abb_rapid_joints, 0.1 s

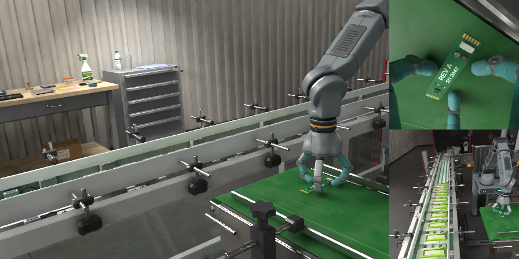R joints 3 39 94 -14 55 -108, 590 -29 1, 0 0 -100, 0 100 0, 49, tips 0 -32 134, 28 17 133, -28 16 133. Torso joints 530. Camera 1296 512 409, -52 -81 -27, -83 55 -7
MoveAbsJ [3.2,38.8,93.9,-14.5,54.9,-107.8], vmax, fine, tool0;
g_MoveTo 49.1;
Set_thumb [0.0,-32.4,133.6];
Set_index [28.2,16.7,133.3];
Set_middle [-28.2,16.0,133.5];
Set_torso [530.0];

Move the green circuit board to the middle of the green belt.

MoveAbsJ [3.2,38.9,94.1,-14.4,54.7,-107.7], vmax, fine, tool0;
g_MoveTo 27.6;
Set_thumb [0.0,-21.4,132.6];
Set_index [18.2,10.7,132.3];
Set_middle [-18.2,10.0,132.5];
